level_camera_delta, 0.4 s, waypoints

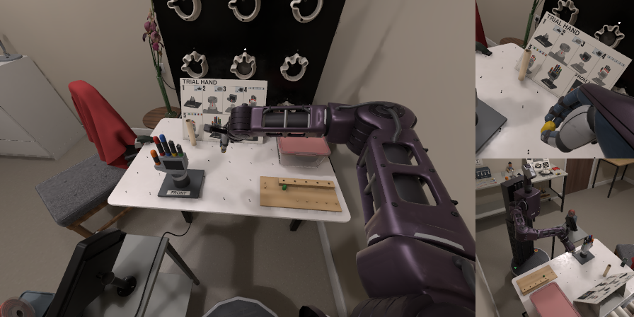R -49 408 450, -28 96 0, -1 0 100, 10, tips 13 27 105, 20 50 106, 5 50 106, -9 35 48, -18 34 44. Base. Head -14 46. Camera 613, 0 72 70, 100 0 0

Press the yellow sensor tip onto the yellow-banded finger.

R389447498500491500490t500508498i499495499m500496498r500500500l500500500 B500500500
